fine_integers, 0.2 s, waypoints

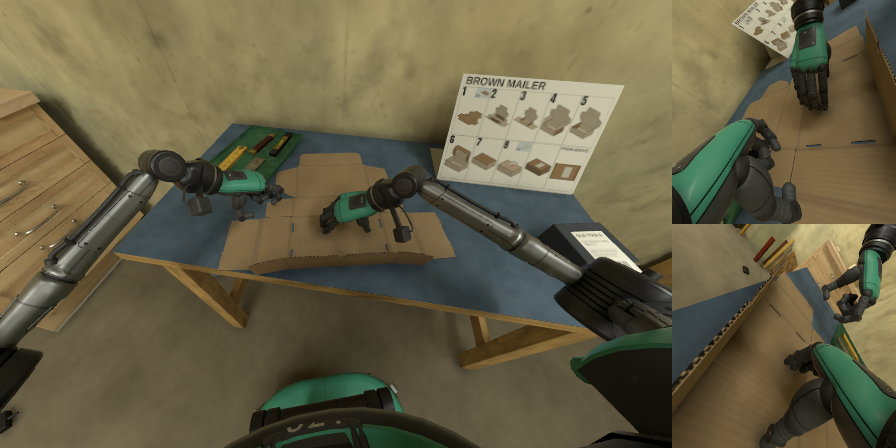R 488 -101 814, 22 -1 -97, 15 99 3, 96, tips 11 -10 123, 19 101 126, 4 100 125, -12 103 122, -28 101 104. L 530 99 870, 7 -11 -99, -45 88 -13, 28, tips 16 -17 107, 16 -77 108, 7 -43 74, -10 -40 66, -21 -39 60. Base. Head -9 43. Camera 135 -12 1278, 63 -11 -77, -15 -99 2
48829,-10149,81379,2182,29078,160,9590,1112,-1028,12326,1911,10117,12559,389,10006,12514,-1237,10283,12165,-2790,10091,10419,52954,9923,87037,-7282,30041,-1972,2833,1563,-1679,10675,1600,-7689,10773,660,-4335,7392,-955,-3986,6587,-2139,-3920,5962,0,0,0,-1497,7499

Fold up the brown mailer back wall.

48877,-10479,79122,2178,29301,-187,8037,1512,72,12627,2111,9717,12659,389,9906,12514,-1245,10299,12166,-2807,10236,10340,58208,10257,84604,-4407,30835,-1689,2837,1550,-1679,10753,1566,-7658,10796,658,-4336,7402,-954,-3998,6513,-2123,-3922,5970,10,0,1,-1489,7495
